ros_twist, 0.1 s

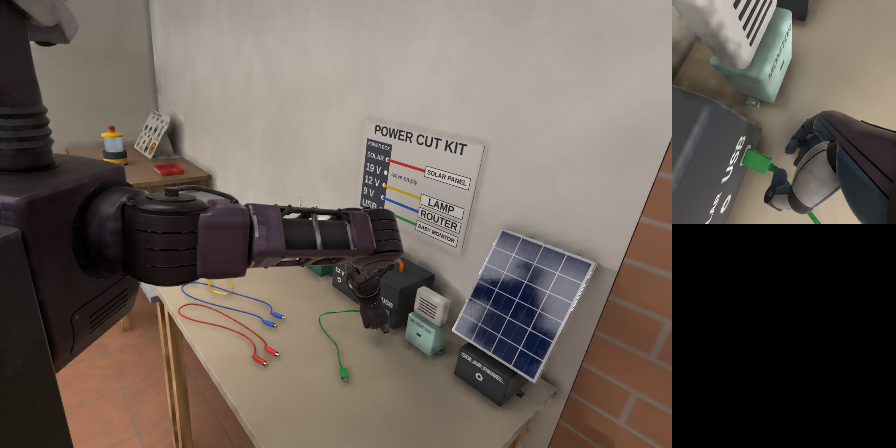R 558 -413 41, 73 11 -68, -52 -56 -65, 9, tips 15 26 89, 14 59 90, 5 36 62, -8 34 55, -18 33 50. Base. Camera -304 -417 639, 92 14 -37, 18 -98 8

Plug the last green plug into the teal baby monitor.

twist: {linear: {x: -0.121, y: 0.078, z: 0.141}, angular: {x: -0.17, y: -0.06, z: 0.08}}
gripper: {position: 0.013}
thumb: {thumb_x: 0.004, thumb_y: 0.010, thumb_z: -0.005}
index: {index_x: 0.000, index_y: 0.000, index_z: 0.000}
middle: {middle_x: 0.000, middle_y: 0.000, middle_z: 0.000}
ring: {ring_x: 0.000, ring_y: 0.000, ring_z: 0.000}
little: {little_x: -0.009, little_y: 0.000, little_z: 0.005}
cmd_vel: {linear: {x: 0.000, y: 0.000}, angular: {z: 0.00}}
